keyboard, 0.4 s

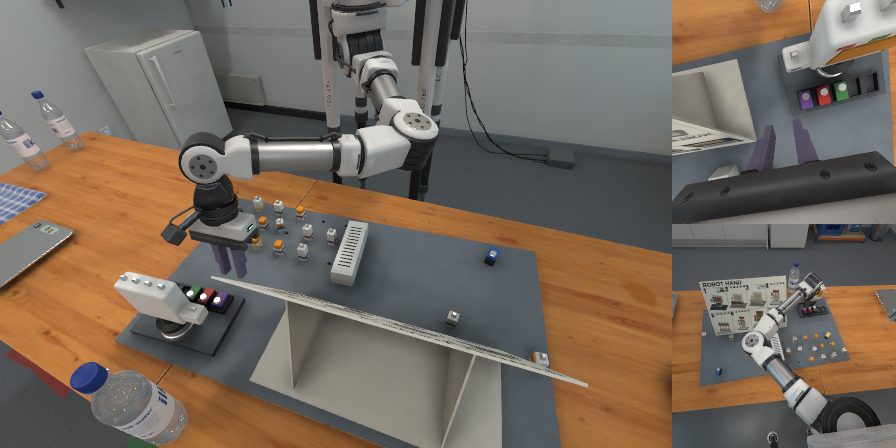R -233 456 362, -7 98 -19, -95 -1 31, 25. Base. Camera 591, -5 70 72, 100 8 0

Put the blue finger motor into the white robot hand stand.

> d105 r23 w18 e4 z12
